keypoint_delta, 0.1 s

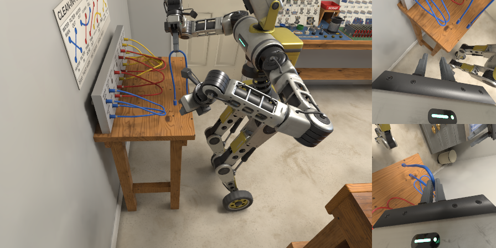R -22 464 958, 7 75 -66, -11 -65 -75, 7. L 28 521 622, -32 83 47, 83 0 56, 31. Base. Camera 1590, 3 69 73, 100 -4 0

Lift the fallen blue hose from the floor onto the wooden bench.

R500500500499495494501504506
